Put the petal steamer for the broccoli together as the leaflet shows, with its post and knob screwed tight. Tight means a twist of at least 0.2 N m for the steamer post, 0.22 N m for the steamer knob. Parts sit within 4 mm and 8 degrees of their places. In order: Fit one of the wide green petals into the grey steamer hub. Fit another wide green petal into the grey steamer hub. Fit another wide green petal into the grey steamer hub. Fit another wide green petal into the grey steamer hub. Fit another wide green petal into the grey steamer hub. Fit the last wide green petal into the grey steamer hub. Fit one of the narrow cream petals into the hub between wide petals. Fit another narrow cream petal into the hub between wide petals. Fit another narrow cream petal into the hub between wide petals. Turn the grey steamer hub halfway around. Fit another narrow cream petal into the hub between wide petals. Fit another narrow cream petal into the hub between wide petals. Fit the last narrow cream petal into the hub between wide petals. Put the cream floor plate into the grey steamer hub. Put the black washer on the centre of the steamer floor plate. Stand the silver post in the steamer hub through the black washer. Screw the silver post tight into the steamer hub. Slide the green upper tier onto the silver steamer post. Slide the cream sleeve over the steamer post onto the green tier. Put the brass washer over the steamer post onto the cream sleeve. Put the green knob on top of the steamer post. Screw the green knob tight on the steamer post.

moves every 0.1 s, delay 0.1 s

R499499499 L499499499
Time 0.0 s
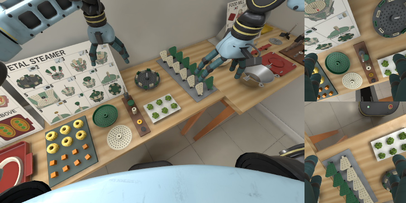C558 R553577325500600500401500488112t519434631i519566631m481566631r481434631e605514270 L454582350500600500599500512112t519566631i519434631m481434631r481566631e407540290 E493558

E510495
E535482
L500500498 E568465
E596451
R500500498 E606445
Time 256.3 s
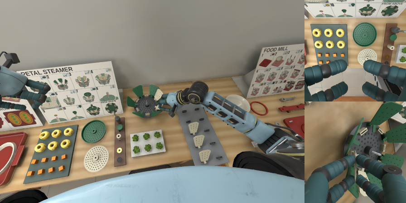C558 R514635330449582525425443533000t518494631i519508631m481507631r481492630e602596268 L409579298500600500599500515020t519518609i519482609m481482609r481518609e372545234 E491557

R501498499t500499500i500501500m500501500r500499500
R501497499t500496500i500503500m500503500r500497500
R501496499t500499500i500501500m500501500r500499500
R502495498t500497500i500502500m500502500r500498500
R502495498t500494500i500504500m500505500r500495500
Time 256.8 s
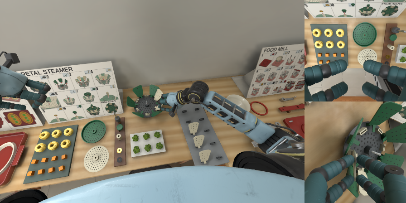C558 R515634330449582525425443533003t518491631i519510631m481509631r481490631e602596268 L409579298500600500599500515020t519518609i519482609m481482609r481518609e372545234 E491557

Rr500495500
hold
Rr500499500
Rm500501500
Rm500501500
hold
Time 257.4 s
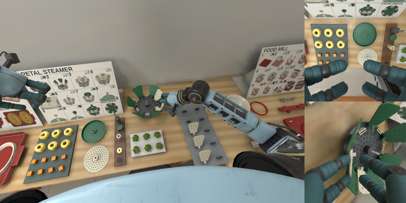C558 R515633330449582525425443533012t518486631i519514631m481514631r481486631e603596268 L409579298500600500599500515020t519518609i519482609m481482609r481518609e372545234 E491557

R502498499
R503496498
R504493497
R504491497
R505488497
R506486496
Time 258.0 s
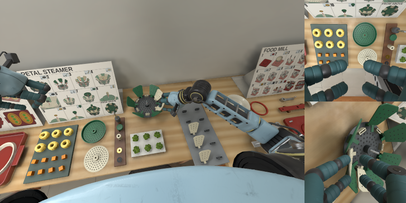C558 R516631329449582525425443533013t518485631i519514631m481514631r481486631e604595268 L409579298500600500599500515020t519518609i519482609m481482609r481518609e372545234 E491557

R508486496500498500500
R508489496500494500500
R509492496500489500500
R511495496500483500500
R513497495500478500500t500498500i500503500m500502500r500498501
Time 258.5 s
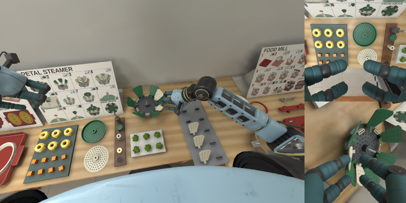C558 R518627328448582523423443529013t518485631i519514631m481514631r481486631e606591268 L409579298500600500599500515020t519518609i519482609m481482609r481518609e372545234 E491557

R514498494500476500500
R514499494500475500500i500502500r500498500
R515499494500475500500
R514500494500474500500
R514500493500474500500
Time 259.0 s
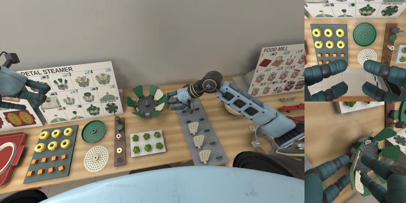C558 R524626325443582505418443503017t518483631i519516631m481516631r481484631e609587269 L409579298500600500599500515020t519518609i519482609m481482609r481518609e372545234 E491557

R513500493500475500500
R514499493499475500500
R514499494499475499500
R514499494500475499500
R513499494500475499500
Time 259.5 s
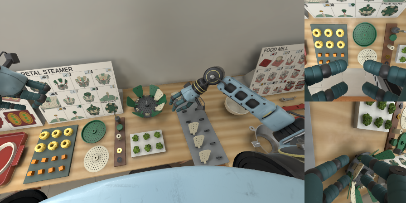C558 R530626322446582482423443471017t518483631i519516631m481516631r481484631e608586273 L409579298500600500599500515020t519518609i519482609m481482609r481518609e372545234 E491557

R513499493500475500500
R513499493500475500500
R513500492499474500500
R513501491500474499500
R513501492500475499500
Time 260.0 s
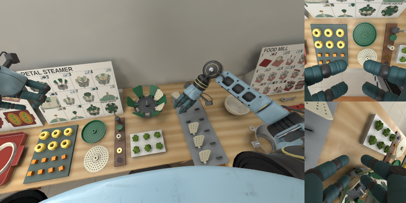C558 R535626320454582466436443448017t518483631i519516631m481516631r481484631e606586277 L409579298500600500599500515020t519518609i519482609m481482609r481518609e372545234 E491557

R514501492500475499500
R514500492500475499500e495494513
R513500492500475499500e497488515
R513500492500475499500e499483516
R513500493500475499500e500481516
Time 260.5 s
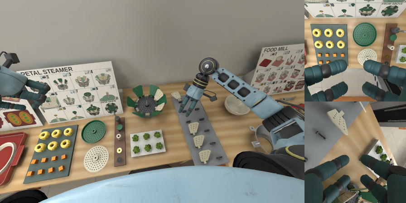C558 R540626316470583452458444429017t518483631i519516631m481516631r481484631e604584282 L409579298500600500599500515020t519518609i519482609m481482609r481518609e372545234 E491557

R514499492500475499500e500481515
R514499492500475500500e500481514
R513498492500475500500e499481513
R513498492500475500500e499481513
R513498491500475499500e499481512
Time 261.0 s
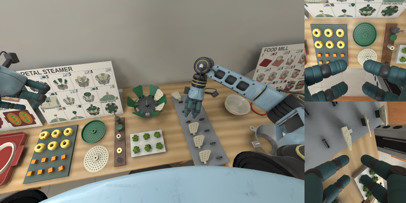C558 R546626313489583445485444419017t518483631i519516631m481516631r481484631e604576287 L409578298500600500599500515020t519518609i519482609m481482609r481518609e372545234 E491557

R514504491500476499500e498486509
R513513491500477499500e497494505
R511523492500482500500e496502502
R507530495
R504527497
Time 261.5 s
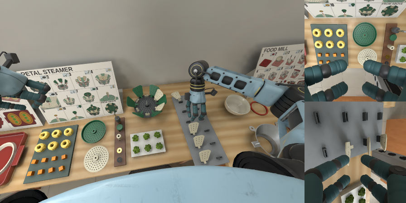C558 R552629310508582444512443418017t518483631i519516631m481516631r481484631e604571290 L409579298500600500599500515020t519518609i519482609m481482609r481518609e372545234 E491557

hold
hold
R501502499
hold
hold
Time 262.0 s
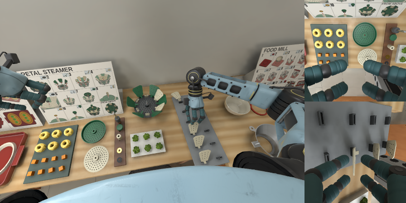C558 R553637309510583445515444419017t518483631i519516631m481516631r481484631e603574290 L409579298500600500599500515020t519518609i519482609m481482609r481518609e372545234 E491557

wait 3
R500499500
hold
hold
R500500499
hold
hold
R501501497
R501502496
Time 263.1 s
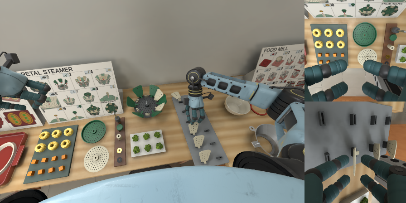C558 R553637310510583445515444419017t518483631i519516631m481516631r481484631e603574290 L409579298500600500599500515020t519518609i519482609m481482609r481518609e372545234 E491557

R502504495500500499500
R503506494
R503508494
R503508494
R502507494
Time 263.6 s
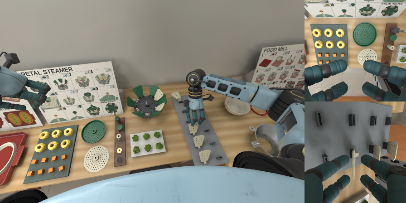C558 R553639308511582444514443419017t518483631i519516631m481516631r481484631e603574289 L409579298500600500599500515020t519518609i519482609m481482609r481518609e372545234 E491557

hold
R501502497
hold
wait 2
R500500499t500506500i500495500m500495500r500504500
hold
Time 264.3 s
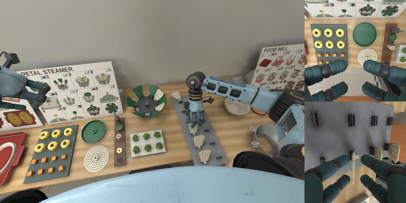C558 R554640307511582444514443419017t518483631i519516631m481516631r481484631e604575289 L409579298500600500599500515020t519518609i519482609m481482609r481518609e372545234 E491557

Rt500506500i500495500m500495500r500504500
Rt500506500i500495500m500495500r500504500
Rt500506500i500495500m500495500r500504500
Rt500506500i500495500m500495500r500504500
Rt500502500i500494500m500495500r500504501
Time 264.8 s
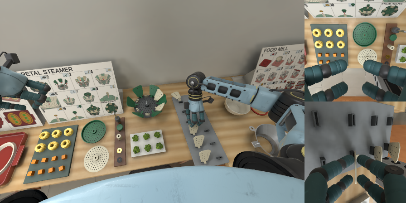C558 R554641307511582444514443419001t518493632i519509631m481509631r481490631e604575289 L409579298500600500599500515020t519518609i519482609m481482609r481518609e372545234 E491557

Rt500501499i500499499m500499499r500504500
Ri500500499m500500499r500505500
Rt500506497i500494497m500494497r500504497
R501499499t500509496i500489495m500489495r500507496
R501496499t500508497
